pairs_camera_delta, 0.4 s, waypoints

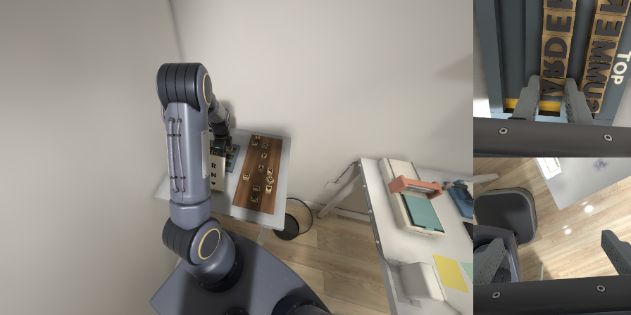R 530 200 159, 0 62 79, 81 46 -36, 110. L -65 -19 837, 0 62 79, 25 -76 60, 27. Base. Head 36 52. Camera 1483, 0 -62 -79

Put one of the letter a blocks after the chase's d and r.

R: position x=+0 y=+0 z=+0 rotation rx=+0.0 ry=+0.0 rz=+0.0 | L: position x=+0 y=+0 z=+0 rotation rx=+0.0 ry=-0.3 rz=-0.2 grip=+15 | base forward=+0 left=+0 turn_left=+0.0 | head pan=-0.1 tilt=+0.0
